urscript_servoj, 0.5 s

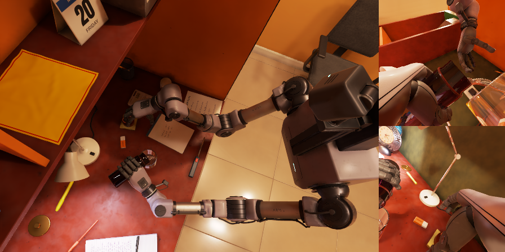R joints 40 -6 92 0 -86 0, 670 -212 173, 15 8 -98, 99 5 16, 89, tips 15 -5 124, 25 98 126, 5 99 125, -15 98 122, -38 93 108. L joints 40 -7 52 105 -49 -106, 719 -48 126, 62 -71 -34, -17 30 -94, 23, tips 15 -21 122, 22 -64 124, 5 -55 122, -12 -62 120, -34 -75 109. Torso joints 339. Base. Camera 616 215 1125, -16 -39 -91, -99 8 14
servoj([0.7004, -0.1014, 1.5988, -0.0033, -1.4989, -0.0001]) # right
rq_move(19) # right
set_thumb([0.015, -0.005, 0.124]) # right
set_index([0.025, 0.098, 0.126]) # right
set_middle([0.005, 0.099, 0.125]) # right
set_ring([-0.015, 0.098, 0.122]) # right
set_little([-0.038, 0.093, 0.108]) # right
servoj([0.7045, -0.1234, 0.9046, 1.8402, -0.8514, -1.8574]) # left
rq_move(194) # left
set_thumb([0.015, -0.021, 0.122]) # left
set_index([0.022, -0.064, 0.124]) # left
set_middle([0.005, -0.055, 0.122]) # left
set_ring([-0.012, -0.062, 0.120]) # left
set_little([-0.034, -0.075, 0.109]) # left
set_torso([0.339])
set_base([0.000, 0.000, 0.0000])

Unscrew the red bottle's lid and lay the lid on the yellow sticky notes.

set_ring([-0.016, 0.098, 0.122]) # right
set_little([-0.039, 0.096, 0.106]) # right
servoj([0.6888, -0.1301, 0.9597, 1.7904, -0.8684, -1.8997]) # left
rq_move(233) # left
set_thumb([0.019, -0.057, 0.110]) # left
set_index([0.020, -0.040, 0.116]) # left
set_middle([0.005, -0.052, 0.120]) # left
set_ring([-0.012, -0.060, 0.120]) # left
set_little([-0.033, -0.071, 0.109]) # left
